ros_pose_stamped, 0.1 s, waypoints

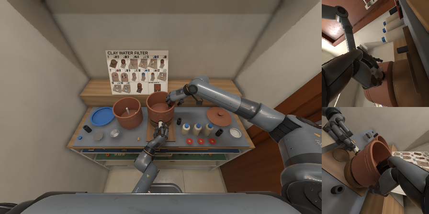R 588 -88 191, 26 0 -97, 0 100 0, 36, tips 17 20 123, 26 73 125, 6 74 124, -15 73 121. L 458 0 125, 100 0 0, 0 87 -50, 28, tips 17 -22 123, 25 -67 125, 6 -67 124, -13 -40 67. Base. Head 0 50. Camera 127 0 710, 64 0 -77, 0 -100 0
right_pose: {position: {x: 0.5875, y: -0.0878, z: 0.1910}, orientation: {x: -0.001, y: 0.992, z: 0.001, w: 0.129}}
right_gripper: {position: 0.0365}
right_thumb: {thumb_x: 0.0165, thumb_y: 0.0205, thumb_z: 0.1234}
right_index: {index_x: 0.0259, index_y: 0.0733, index_z: 0.1249}
right_middle: {middle_x: 0.0056, middle_y: 0.0736, middle_z: 0.1243}
right_ring: {ring_x: -0.0150, ring_y: 0.0734, ring_z: 0.1206}
left_pose: {position: {x: 0.4580, y: 0.0000, z: 0.1254}, orientation: {x: -0.182, y: 0.684, z: -0.183, w: 0.682}}
left_gripper: {position: 0.0281}
left_thumb: {thumb_x: 0.0171, thumb_y: -0.0223, thumb_z: 0.1233}
left_index: {index_x: 0.0253, index_y: -0.0667, index_z: 0.1247}
left_middle: {middle_x: 0.0056, middle_y: -0.0670, middle_z: 0.1244}
left_ring: {ring_x: -0.0131, ring_y: -0.0403, ring_z: 0.0666}
base: {forward: 0.0000, left: 0.0000, turn_left: 0.000}
head: {pan: 0.000, tilt: 0.873}

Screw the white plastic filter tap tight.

right_pose: {position: {x: 0.5876, y: -0.0878, z: 0.1911}, orientation: {x: -0.001, y: 0.992, z: 0.001, w: 0.129}}
right_gripper: {position: 0.0366}
right_thumb: {thumb_x: 0.0166, thumb_y: 0.0206, thumb_z: 0.1235}
right_index: {index_x: 0.0262, index_y: 0.0735, index_z: 0.1249}
right_middle: {middle_x: 0.0056, middle_y: 0.0744, middle_z: 0.1240}
right_ring: {ring_x: -0.0153, ring_y: 0.0732, ring_z: 0.1207}
left_pose: {position: {x: 0.4582, y: -0.0009, z: 0.1253}, orientation: {x: -0.182, y: 0.684, z: -0.183, w: 0.682}}
left_gripper: {position: 0.0201}
left_thumb: {thumb_x: 0.0170, thumb_y: -0.0255, thumb_z: 0.1233}
left_index: {index_x: 0.0253, index_y: -0.0617, index_z: 0.1247}
left_middle: {middle_x: 0.0056, middle_y: -0.0620, middle_z: 0.1244}
left_ring: {ring_x: -0.0132, ring_y: -0.0403, ring_z: 0.0667}
head: {pan: 0.003, tilt: 0.872}
